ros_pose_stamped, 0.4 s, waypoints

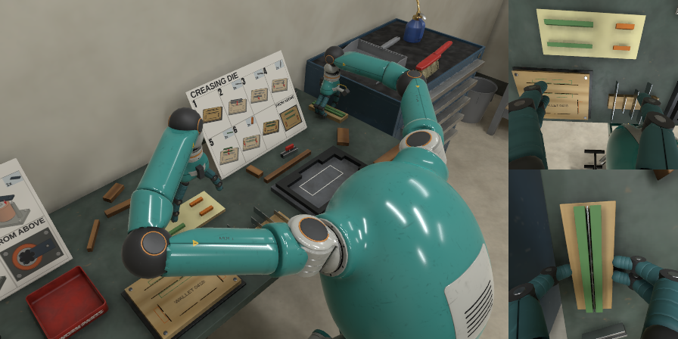R 583 -468 10, 0 -1 -100, -8 100 -1, 51, tips 0 -36 136, 12 32 133, -12 32 133. L 402 290 168, 0 0 -100, 0 -100 0, 126, tips 0 75 145, 12 -74 147, -12 -74 147. Base. Camera -251 683 921, 56 -51 -66, -68 -74 -1
right_pose: {position: {x: 0.5826, y: -0.4678, z: 0.0099}, orientation: {x: 0.040, y: -0.999, z: 0.004, w: 0.000}}
right_gripper: {position: 0.0511}
right_thumb: {thumb_x: 0.0000, thumb_y: -0.0360, thumb_z: 0.1363}
right_index: {index_x: 0.0115, index_y: 0.0322, index_z: 0.1334}
right_middle: {middle_x: -0.0115, middle_y: 0.0322, middle_z: 0.1334}
left_pose: {position: {x: 0.4016, y: 0.2903, z: 0.1678}, orientation: {x: 1.000, y: 0.000, z: 0.000, w: 0.000}}
left_gripper: {position: 0.1261}
left_thumb: {thumb_x: 0.0000, thumb_y: 0.0751, thumb_z: 0.1454}
left_index: {index_x: 0.0115, index_y: -0.0741, index_z: 0.1465}
left_middle: {middle_x: -0.0115, middle_y: -0.0741, middle_z: 0.1465}
base: {forward: 0.0000, left: 0.0000, turn_left: 0.000}

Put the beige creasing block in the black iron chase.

right_pose: {position: {x: 0.5826, y: -0.4678, z: 0.0159}, orientation: {x: 0.040, y: -0.999, z: 0.003, w: 0.000}}
right_gripper: {position: 0.0361}
right_thumb: {thumb_x: 0.0000, thumb_y: -0.0188, thumb_z: 0.1287}
right_index: {index_x: 0.0115, index_y: 0.0203, index_z: 0.1274}
right_middle: {middle_x: -0.0115, middle_y: 0.0203, middle_z: 0.1274}
left_pose: {position: {x: 0.4011, y: 0.2909, z: 0.1674}, orientation: {x: 1.000, y: 0.000, z: 0.000, w: 0.000}}
base: {forward: -0.0001, left: 0.0002, turn_left: 0.000}
